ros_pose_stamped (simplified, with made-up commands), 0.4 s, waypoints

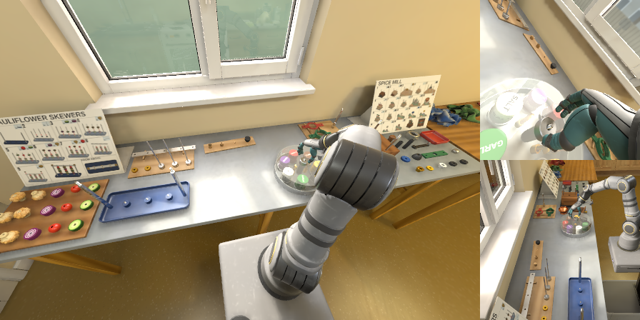R 414 -227 122, 0 0 -100, 96 27 0, 43, tips 12 11 104, 18 67 106, 3 66 106. Base. Camera 16 142 634, 64 -13 -75, -20 -98 0
pose: {position: {x: 0.4141, y: -0.2270, z: 0.1224}, orientation: {x: 0.606, y: 0.796, z: 0.000, w: 0.003}}
gripper: {position: 0.0428}
thumb: {thumb_x: 0.0124, thumb_y: 0.0110, thumb_z: 0.1045}
index: {index_x: 0.0181, index_y: 0.0667, index_z: 0.1056}
middle: {middle_x: 0.0030, middle_y: 0.0662, middle_z: 0.1055}
base: {forward: 0.0000, left: 0.0000, turn_left: 0.000}

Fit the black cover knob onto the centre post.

pose: {position: {x: 0.4833, y: -0.1783, z: 0.1392}, orientation: {x: 0.597, y: 0.802, z: -0.001, w: 0.003}}
gripper: {position: 0.0427}
thumb: {thumb_x: 0.0131, thumb_y: 0.0112, thumb_z: 0.1045}
index: {index_x: 0.0184, index_y: 0.0673, index_z: 0.1056}
middle: {middle_x: 0.0031, middle_y: 0.0660, middle_z: 0.1052}
